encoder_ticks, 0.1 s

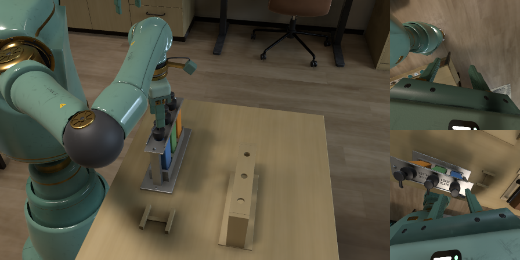R joints 109 67 -89 135 -118 117 23, 340 -262 212, 0 0 -100, 11 -99 0, 47. L joints -20 134 47 129 158 -99 33, 331 237 293, -7 11 -99, 86 51 0, 68. Torso joints 330. Base. Camera 265 -966 776, 18 73 -66, 97 -24 0
3285,2811,1037,3588,708,3381,2315,47,1822,3574,2587,3511,3844,923,2418,68,330,0,0,2048

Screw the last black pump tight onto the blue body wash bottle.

3298,2814,997,3595,709,3345,2031,47,1821,3574,2587,3511,3844,924,2418,68,330,0,0,2048
